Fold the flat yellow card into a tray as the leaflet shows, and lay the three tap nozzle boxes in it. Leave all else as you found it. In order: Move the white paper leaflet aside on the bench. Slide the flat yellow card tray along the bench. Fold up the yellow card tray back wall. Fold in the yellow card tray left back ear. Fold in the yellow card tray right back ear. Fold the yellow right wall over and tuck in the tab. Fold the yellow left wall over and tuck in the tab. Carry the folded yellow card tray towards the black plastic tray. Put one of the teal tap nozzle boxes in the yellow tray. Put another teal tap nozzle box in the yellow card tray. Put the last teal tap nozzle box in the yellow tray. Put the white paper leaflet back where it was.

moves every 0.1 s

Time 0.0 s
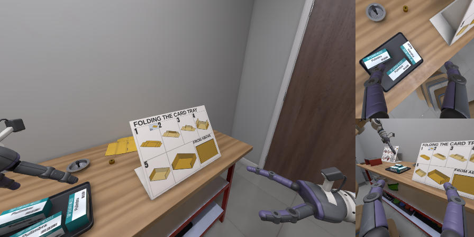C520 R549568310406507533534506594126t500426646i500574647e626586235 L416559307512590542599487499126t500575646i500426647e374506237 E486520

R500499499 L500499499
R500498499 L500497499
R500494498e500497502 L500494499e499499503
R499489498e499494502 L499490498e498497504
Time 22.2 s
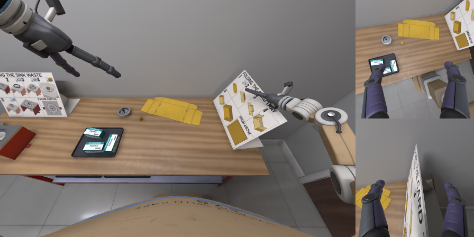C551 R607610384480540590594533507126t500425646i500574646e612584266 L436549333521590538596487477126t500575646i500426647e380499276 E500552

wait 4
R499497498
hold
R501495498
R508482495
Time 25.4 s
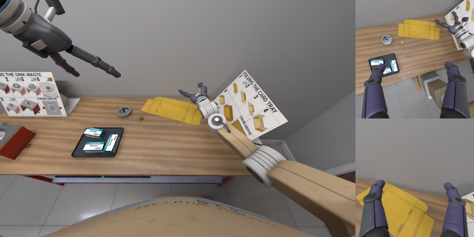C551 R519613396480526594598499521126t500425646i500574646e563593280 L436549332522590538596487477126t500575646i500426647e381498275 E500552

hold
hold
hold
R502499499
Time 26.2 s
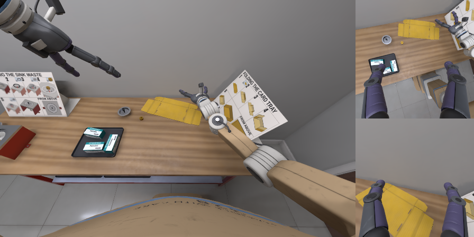C551 R519614396480526594598500521126t500425646i500574646e563593280 L436549332522590538596487477126t500575646i500426647e380499276 E500552

hold
R501499498 L501499498
R501502498e499502502 L501502498e501504502
R501508499e500507503 L502508498e501510502
R501514499e500514503 L502515499e502516502
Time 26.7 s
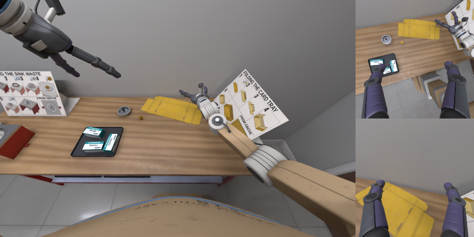C551 R519614396480526594598500521126t500425646i500574646e563592281 L436549332522590538596487477126t500575646i500426647e380498276 E500552

R501519499e499519502 L501520499e501521502
R501524499e498521501 L501524499e500524502
R501526498e497522501 L501526498e500526503
R501524498e498521501 L501525498e500525503
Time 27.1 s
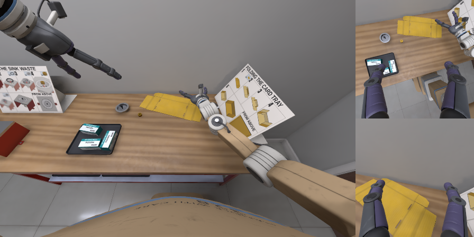C551 R519615396480526594598500521126t500425646i500574646e563592280 L436550332521590538596487477126t500575646i500426647e380498276 E500552

R502522498e498521502 L501522498e501523502
R501519499e499520502 L502519498e501521502
R501519499e499520502 L502519499e502521502
R501520499e499520502 L502520499e501522502
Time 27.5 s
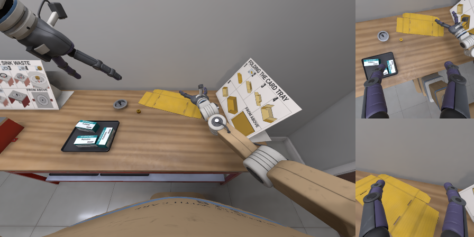C551 R519615396480526594598500521126t500425646i500574646e563592280 L436550332521590538596487477126t500575646i500426647e380498276 E500552

R501522498e499521502 L501521499e501523502
R501521498e499521502 L501521498e501523502
R501520499e499521502 L501521498e501523502
R502519499e499521502 L501520498e501522502
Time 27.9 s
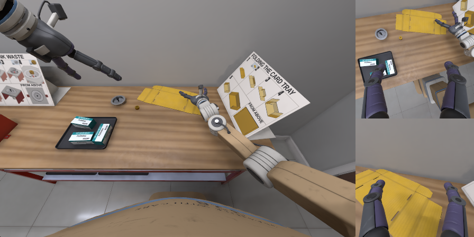C551 R519616395480526594598500521126t500425646i500574646e563592280 L436551332521590538596487477126t500575646i500426647e380499276 E500552

R501518499e499520502 L501518499e501521502
R501520498e499521502 L501519499e501521502
R501520499e499521502 L501520499e501522502
R501521499e499522502 L501521498e501522502
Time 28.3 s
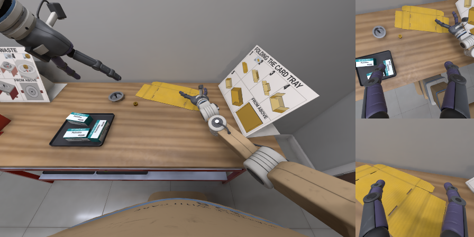C551 R519616395480526594598500521126t500425646i500574646e563592280 L436550332522590538596487477126t500575646i500426647e380498275 E500552

R501518499e500522502 L502519498e501522502
R501513498e501521502 L502514498e503519501
R501508499e501515502 L501508498e503513501
R501502499e500505502
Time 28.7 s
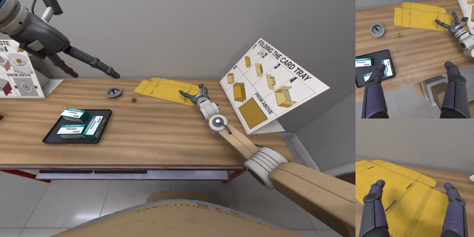C551 R519613394480526594598500521126t500425646i500574646e564593279 L436548331522590538596487477126t500575646i500426647e380498275 E500552

R501498499e499498502
Re499498501 L502499499
hold
hold
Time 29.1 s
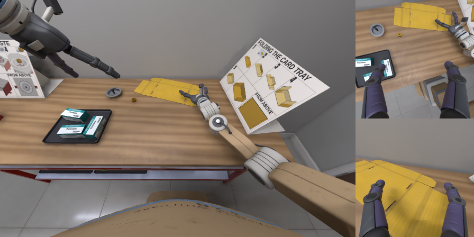C551 R519613394480526594598500521126t500425646i500574646e564593279 L436548331522590538596487477126t500575646i500426647e380498275 E500552

R498510499504500501500
R495521498507500502500
R496524497
R499518497
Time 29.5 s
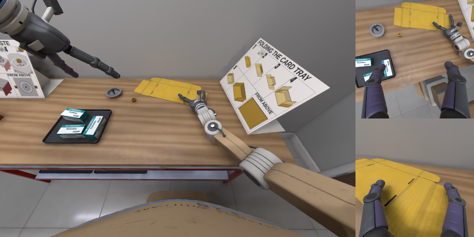C551 R518621394479520596598500521126t500425646i500574646e560593279 L436548331522590538596487477126t500575646i500426647e380498275 E500552

R501510498501500500500
hold
hold
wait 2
R501499499
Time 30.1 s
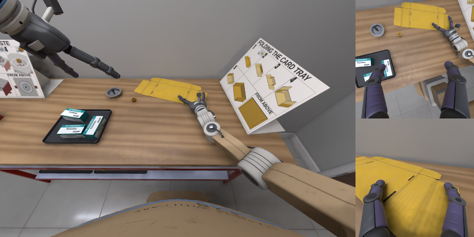C551 R518623394479519596598500521126t500425646i500574646e558593279 L436548331522590538596487477126t500575646i500426647e380498275 E500552

R501500499
R501502499
R501503498
R502503498
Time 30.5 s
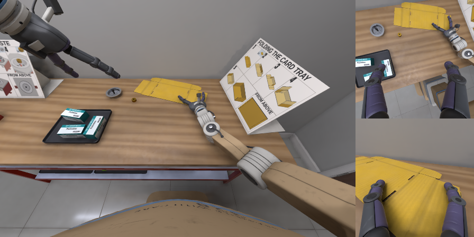C551 R518624394479519596598500521126t500425646i500575646e558593280 L436548331522590538596487477126t500575646i500426647e380498275 E500552

R506503495t500501500 L501499499
R512503491
R518503487
R522503485
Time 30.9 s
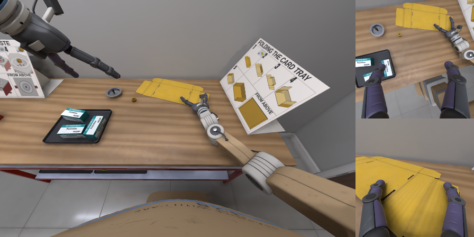C551 R522624391479519596598500521126t500425646i500573647e562596277 L436548331522590538596486477126t500575646i500426647e380498275 E500552

R524504483
R525504482i500501500
R525503479
R524504477500499500500t500501501
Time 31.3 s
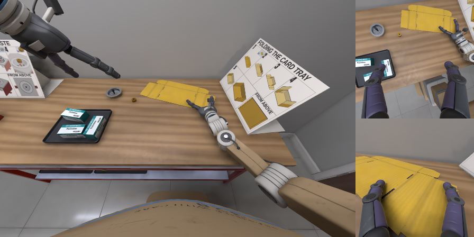C551 R531624385479519596598500521126t500425646i500572647e571600270 L436548331522590538596486477126t500575646i500426647e380498275 E500552

R519504474500498500500i500502499
R514504471499497500500i500503499
R508504469499496500500
R504504468499495500500
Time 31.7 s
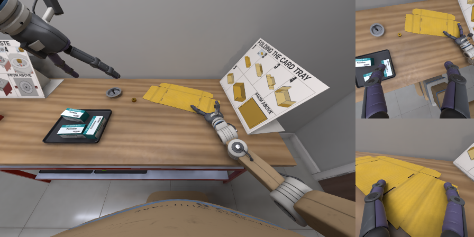C551 R535624374475518595597501526126t500427647i500575647e581603260 L436548331522590538596487477126t500575646i500426647e380499275 E500552

R502503468499494499500
R501503467499494499500t500499499
R501504467500494500500
R501504468500495500500t500498499
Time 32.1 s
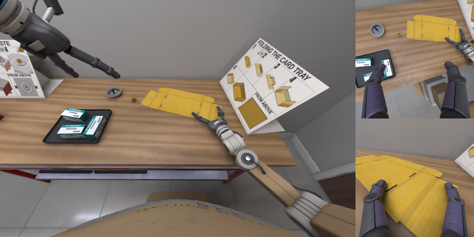C551 R535624362468518593595500533126t500427647i500576646e588604251 L436548331522590538596487477126t500575646i500426647e380499275 E500552

R501503467499494500500i500499500
R500503467499494499500t500497499
R499503468499495499500
R498503467499495500500i500499500
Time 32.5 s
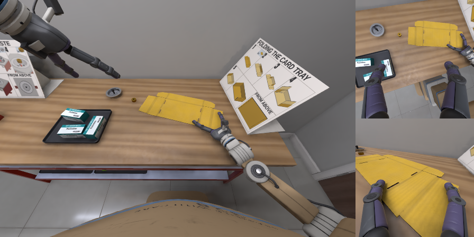C551 R535624350462519591592500539126t500425646i500575646e595604242 L436548331522590538596487477126t500575646i500426647e380499275 E500552

R497503468500495500500i500498500
R496503467500495500500
R495503468499496499500
R495503467499496499500i500498501
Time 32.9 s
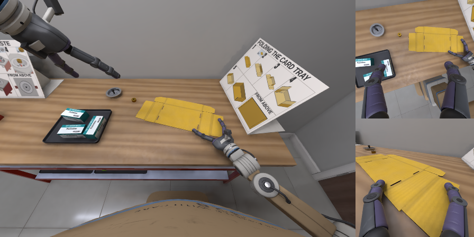C551 R533624338457519588590500544126t500425646i500575646e599602234 L436548331522590538596487477126t500575646i500426647e380499275 E500552

R495503467499495500500
R496503468500495500500
R496503470500496499500
R496503471499497499500i500497502
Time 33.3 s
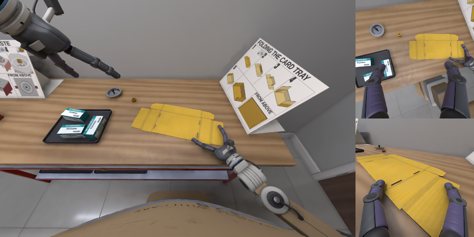C551 R532624326452518586587500548126t500425646i500575646e602600226 L436548331522590538596487477126t500575646i500426647e380499275 E500552

R496503473499497500500
R497503477
R498503485i500496501
R499503492i500496501
